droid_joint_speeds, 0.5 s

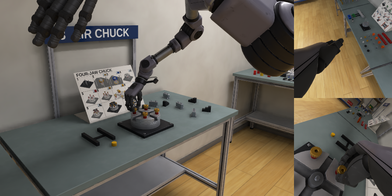R joints -36 40 96 74 -30 -55, 224 -427 952, -1 1 -100, 84 54 0, 21, tips 15 27 124, 22 63 126, 5 64 126, -11 40 66, -27 37 59. L joints 21 46 134 57 -113 81, 447 332 1402, -6 -50 -87, -78 -52 35, 29, tips 55 -104 74, 30 -143 97, 5 -154 102, -20 -144 98, -44 -120 88. Torso joints 768. Base. Camera 452 823 1410, -22 -93 -30, -97 23 1

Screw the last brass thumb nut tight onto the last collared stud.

[-0.01, -0.01, 0.01, -0.05, 0.02, 0.04, 0.96, 0.002, 0.018, -0.009, 0.000, -0.010, -0.004, 0.000, -0.009, -0.006, 0.000, 0.000, -0.007, 0.001, 0.000, -0.008, 0.00, 0.01, 0.00, 0.01, 0.01, 0.00, 0.70, 0.000, 0.000, 0.000, 0.000, 0.000, 0.000, 0.000, 0.000, 0.000, 0.000, 0.000, 0.000, 0.000, 0.000, 0.000, 0.000, 0.000, 0.000, 0.000]
